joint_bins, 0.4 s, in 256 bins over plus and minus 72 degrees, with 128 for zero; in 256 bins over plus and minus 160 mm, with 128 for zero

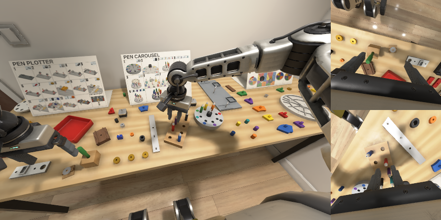R joints 102 33 -113 105 -84 72 -76, 426 -122 896, 0 0 -100, 59 81 0, 29. L joints 106 77 -111 128 -91 83 -129, 331 297 922, 0 0 -100, 0 100 0, 110. Torso joints 393. Base. Head -12 45. Camera 119 -16 1268, 69 -15 -71, -21 -98 0

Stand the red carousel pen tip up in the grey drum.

127 127 128 128 127 127 128 68 128 128 128 128 128 128 128 255 128 128 128 128 128 128
